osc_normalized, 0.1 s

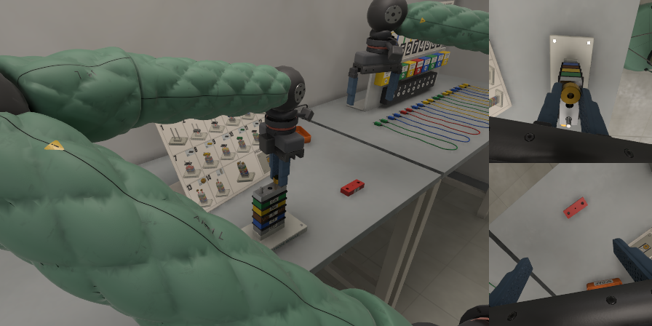R 683 -51 283, 0 0 -100, 0 100 0, 110. L 550 259 168, 0 0 -100, -98 -21 0, 24. Camera -14 489 561, 83 -22 -51, -26 -96 -2

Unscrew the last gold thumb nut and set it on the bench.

[0.001, -0.002, 0.000, 0.000, 0.000, 0.000, -1.00, 0.000, 0.000, 0.000, 0.000, 0.000, 0.059, 1.00]
